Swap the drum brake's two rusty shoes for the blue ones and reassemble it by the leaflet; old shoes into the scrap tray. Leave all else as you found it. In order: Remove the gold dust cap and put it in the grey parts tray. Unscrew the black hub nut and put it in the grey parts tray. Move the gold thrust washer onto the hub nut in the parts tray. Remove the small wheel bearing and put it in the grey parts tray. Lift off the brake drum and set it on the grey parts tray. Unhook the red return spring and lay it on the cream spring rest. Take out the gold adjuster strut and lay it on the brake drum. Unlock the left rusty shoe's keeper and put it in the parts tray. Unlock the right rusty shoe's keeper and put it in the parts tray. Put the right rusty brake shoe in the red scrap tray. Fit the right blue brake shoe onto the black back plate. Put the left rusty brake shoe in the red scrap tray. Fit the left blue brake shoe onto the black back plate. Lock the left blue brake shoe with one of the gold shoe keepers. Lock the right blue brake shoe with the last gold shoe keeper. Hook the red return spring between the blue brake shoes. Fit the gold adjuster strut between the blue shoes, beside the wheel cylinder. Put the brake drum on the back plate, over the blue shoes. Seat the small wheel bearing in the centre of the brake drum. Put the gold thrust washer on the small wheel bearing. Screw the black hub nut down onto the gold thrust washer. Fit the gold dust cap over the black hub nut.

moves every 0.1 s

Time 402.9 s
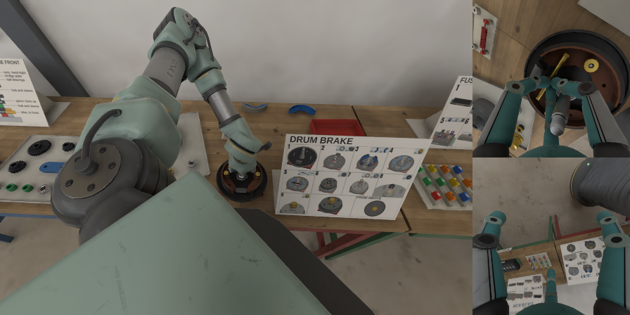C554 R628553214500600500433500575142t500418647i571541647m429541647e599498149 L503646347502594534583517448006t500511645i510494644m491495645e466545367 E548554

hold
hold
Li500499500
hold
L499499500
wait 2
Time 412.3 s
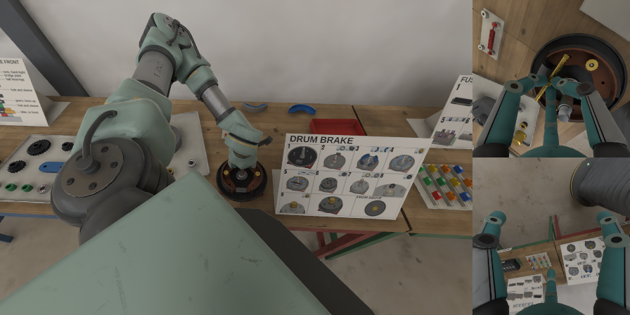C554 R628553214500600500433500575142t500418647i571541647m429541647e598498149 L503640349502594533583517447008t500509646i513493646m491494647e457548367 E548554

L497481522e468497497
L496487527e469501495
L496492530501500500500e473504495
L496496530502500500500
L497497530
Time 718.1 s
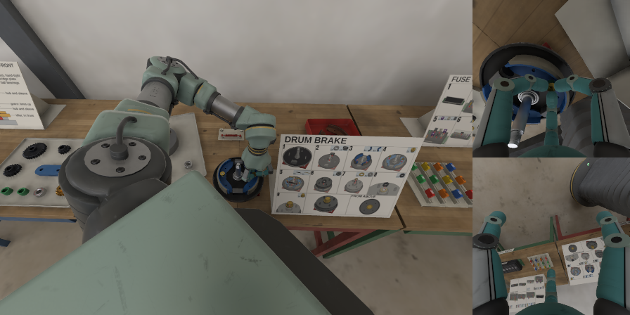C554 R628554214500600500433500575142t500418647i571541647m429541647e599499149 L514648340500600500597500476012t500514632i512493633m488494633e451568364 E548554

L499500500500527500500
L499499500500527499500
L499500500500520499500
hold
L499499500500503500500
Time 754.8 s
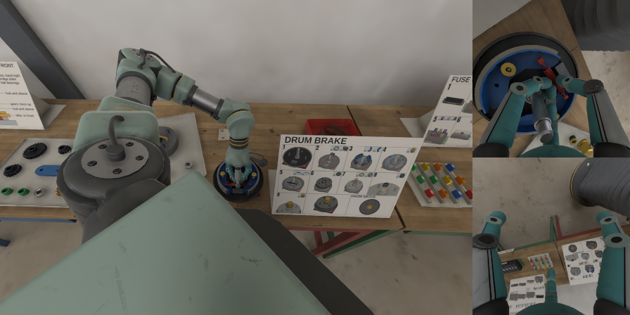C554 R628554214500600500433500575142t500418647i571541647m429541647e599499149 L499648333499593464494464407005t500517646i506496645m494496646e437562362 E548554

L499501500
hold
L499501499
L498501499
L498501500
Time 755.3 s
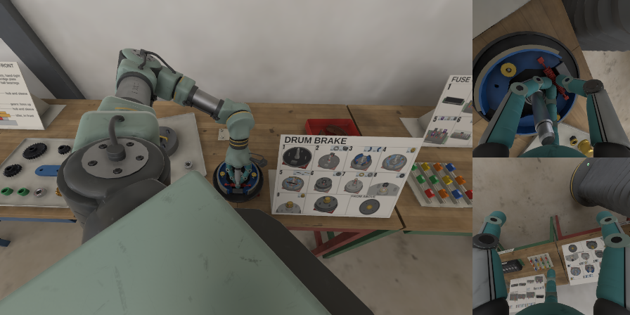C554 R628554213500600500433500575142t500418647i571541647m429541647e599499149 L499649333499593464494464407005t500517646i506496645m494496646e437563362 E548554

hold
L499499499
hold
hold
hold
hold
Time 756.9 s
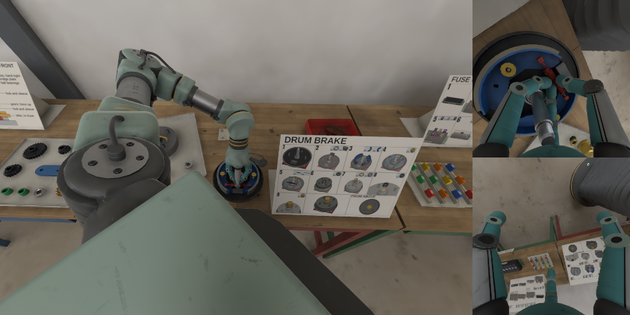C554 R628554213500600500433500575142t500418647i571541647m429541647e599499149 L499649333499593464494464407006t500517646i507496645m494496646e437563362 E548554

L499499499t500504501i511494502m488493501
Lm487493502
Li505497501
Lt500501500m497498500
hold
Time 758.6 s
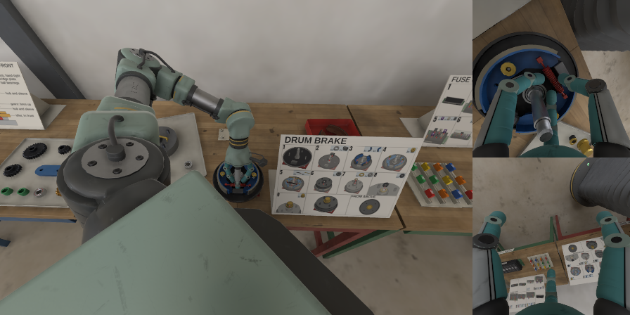C554 R628554213500600500433500575142t500418647i571541647m429541647e599499149 L499648333499594465494465407026t500521647i518490647m481490647e437562362 E548554

L499490498
L499487497
L499484497
L499485498
L499489498
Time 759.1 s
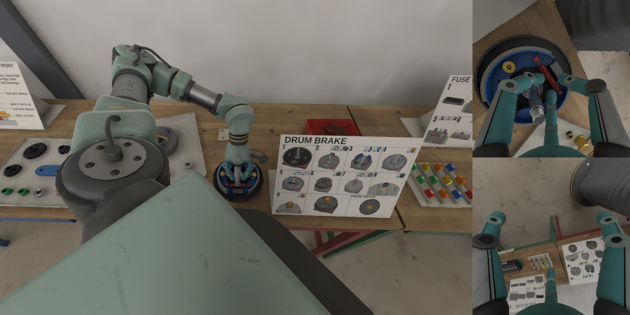C554 R628554213500600500433500575142t500418647i571541647m429541647e599499149 L499643332499594465494465407026t500521647i518490647m481490647e435560361 E548554

L499494499
hold
hold
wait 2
L500492499
L500484499
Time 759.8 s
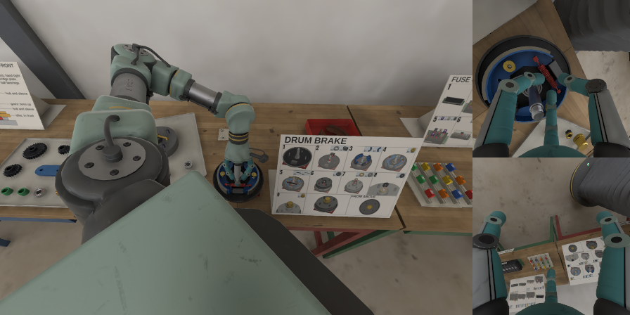C554 R628554213500600500433500575142t500418647i571541647m429541647e599499149 L499641332499593464494465407026t500521647i518490647m481490647e435560361 E548554

L500474499501500500500
L499467499502500500500
L500463499505500500500
L499462499507501500500
L495467504509501500500
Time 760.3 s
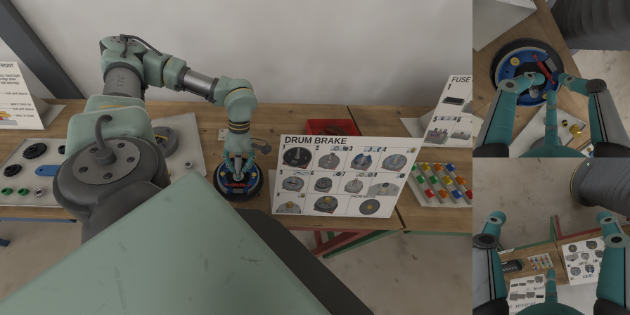C554 R628554213500600500433500575142t500418647i571541647m429541647e599499149 L500630332499595468494468405026t500521647i518490647m481490647e432554361 E548554

L489473512510501500500
L483482520510501500500
L481489523510501500500
L482494520510501500500
L487496515510501500500
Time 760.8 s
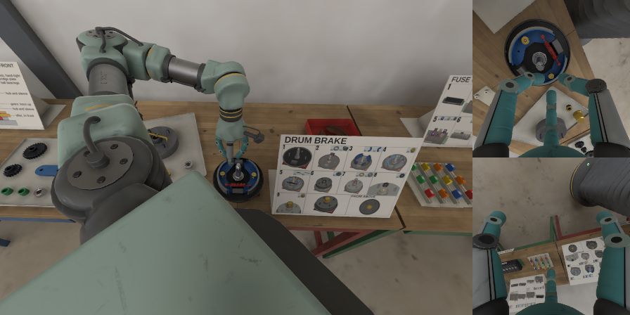C554 R628554214500600500433500575142t500418647i571541647m429541647e599499149 L493620341499599484492484402026t500521647i518490647m481490647e425551358 E548554

L492497508
L497498503
hold
hold
hold
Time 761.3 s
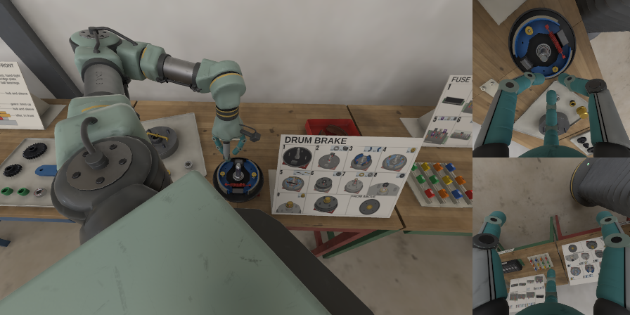C554 R628554214500600500433500575142t500418647i571541647m429541647e599499149 L492620343499599490491490401026t500521647i518490647m481490647e423550357 E548554

hold
hold
L498499499
hold
L498500500
hold
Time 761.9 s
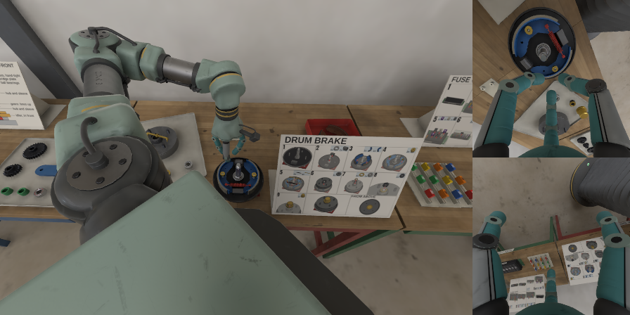C554 R628554214500600500433500575142t500418647i571541647m429541647e599499149 L491620343499599490491490401026t500521647i518490647m481490647e423550357 E548554

hold
hold
B499501500
B494506500
B484516500
L496499499 B473527500
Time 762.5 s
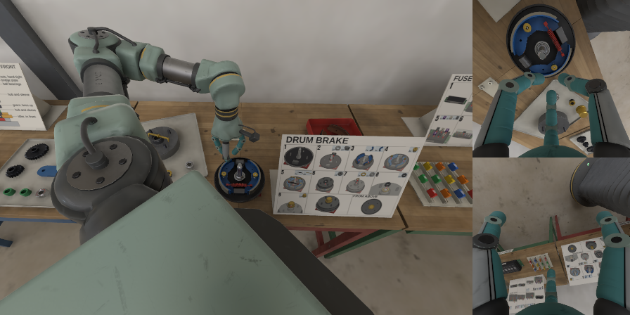C554 R628555213499600500433499575142t500418647i571541647m429541647e596499149 L490620343498599490491490401026t500521647i518490647m481490647e419550357 E548554

B464535499
B460539499
B462538500
B468532500
B477523500
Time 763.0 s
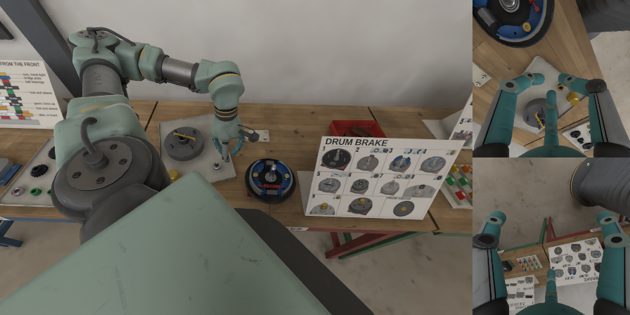C554 R629553213501600500433501575142t500418647i571541647m429541647e603499149 L493620343500599490491490401026t500521647i518490647m481490647e427550357 E548554

B489511500
hold
hold
hold
hold
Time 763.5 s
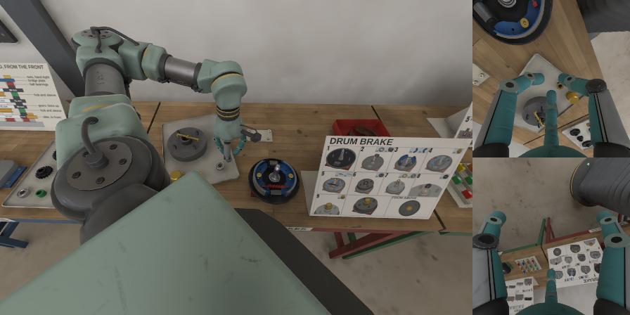C554 R629555214499600500433499575142t500418647i571541647m429541647e598499150 L491620343498599490491490401026t500521647i518490647m481490647e422550357 E548554

hold
hold
hold
L502499500
hold
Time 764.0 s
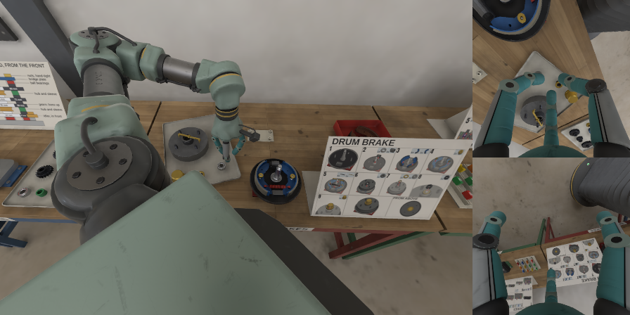C554 R629554214500600500433500575142t500418647i571541647m429541647e600499149 L492620343499599490491490401026t500521647i518490647m481490647e424550357 E548554

hold
hold
L492500506500501500500t500498500i498501500m502501500
R497498499 L485502514500503500500t500495499i495503498m506503498
L477505524499504500500t500498500i499501500m502501500
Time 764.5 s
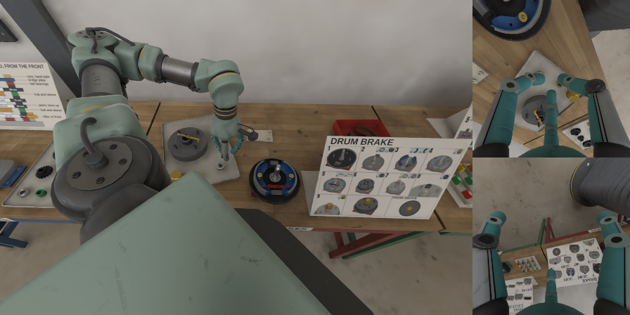C554 R628554213500600500433500575142t500418647i571541647m429541647e599499149 L490621345499599490490490401022t500519647i516490646m483491646e421550356 E548554

L472506530499504500500
L468506534499504500500
L467506535500504500500
L467505534500504500500
L468504534500504500500
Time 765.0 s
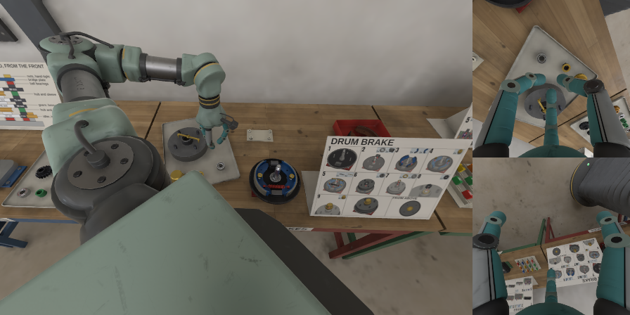C554 R628554214500600500433500575142t500418647i571541647m429541647e599499149 L477624360498599488484488402021t500519647i516491646m484491647e411550350 E548554

L467505534500503500500
L467506535500503500500
L468510535500504501500
L471513535500504501500
L474518534500504501500
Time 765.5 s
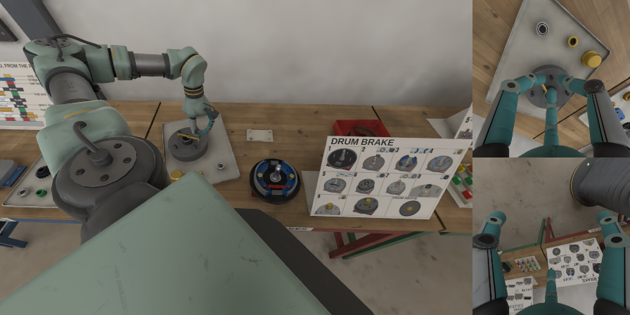C554 R629554214500600500433500575142t500418647i571541647m429541647e600499149 L464627374498599487479487403021t500519647i516491646m484491647e407550347 E548554

L477522532500504500500
L480528529500504500500
L483532525500504500500
L489530516500504500500
L494524508501504500500
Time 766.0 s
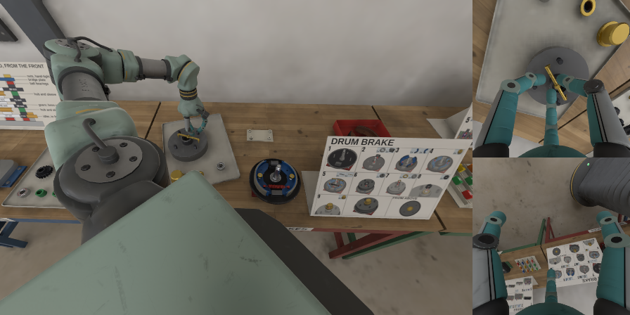C554 R629554214500600500433500575142t500418647i571541647m429541647e600499149 L455639388497599486473486405021t500519647i516491646m484491647e412552350 E548554

L498514502
hold
hold
hold
hold
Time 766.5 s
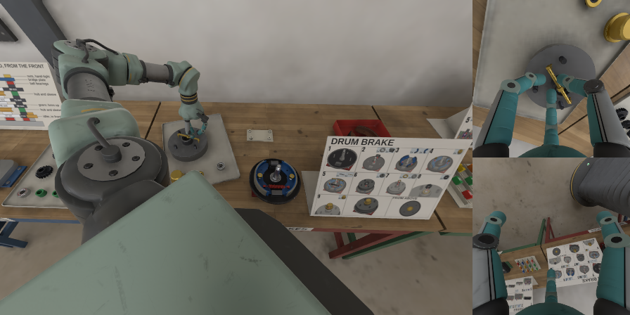C554 R628554214500600500433500575142t500418647i571541647m429541647e599499149 L454644389496599487470487405021t500519647i516491646m484491647e413553351 E548554

hold
hold
L500498499
hold
L500497499
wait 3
L500499499
L500501498
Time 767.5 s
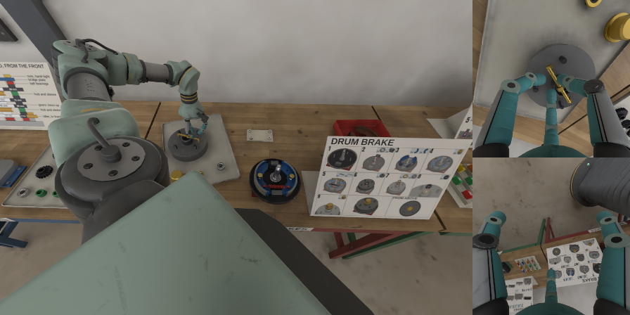C554 R628554214500600500433500575142t500418647i571541647m429541647e599499149 L454644389496599487470487405021t500519647i516491646m484491647e413553351 E548554

L500503496
L500505495
L500505496
L500505496
L499504497
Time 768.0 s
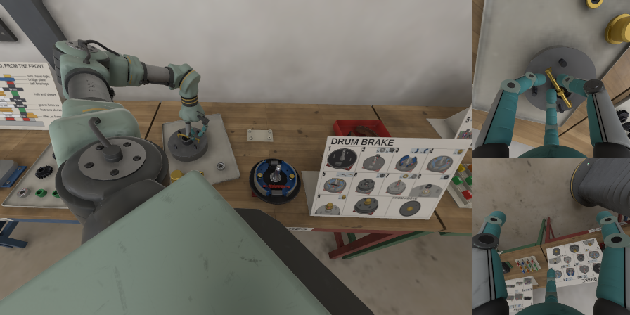C554 R628554214500600500433500575142t500418647i571541647m429541647e599499149 L454646388496599487470486405021t500519647i516491646m484491647e414554351 E548554

L499505498
L499505498
L500505498
L500504499
L500504499
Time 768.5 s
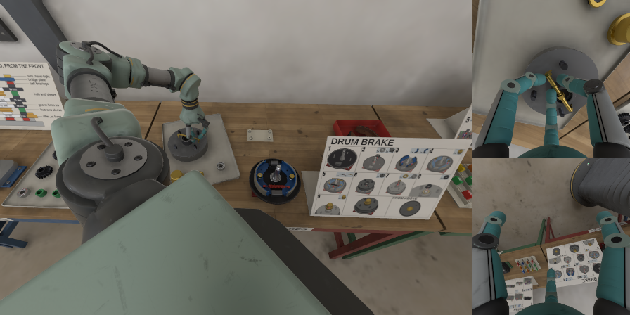C554 R628554214500600500433500575142t500418647i571541647m429541647e599499149 L454649388496599487470487405021t500519647i516491646m484491647e414554352 E548554

L500503499
hold
hold
Lm498499500
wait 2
Lm498500501
L500499500m498500501
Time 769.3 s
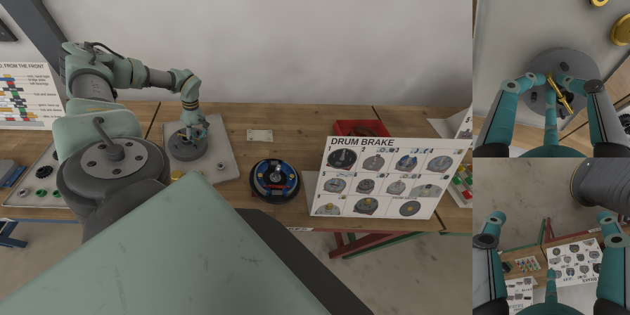C554 R628554214500600500433500575142t500418647i571541647m429541647e599499149 L455650388496599487470487405022t500519647i516491646m484490646e415555352 E548554

hold
Lm497500501
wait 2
Lt500495500i496502500m503503500
Lm504503500
Lt500495500i496502500m504503500
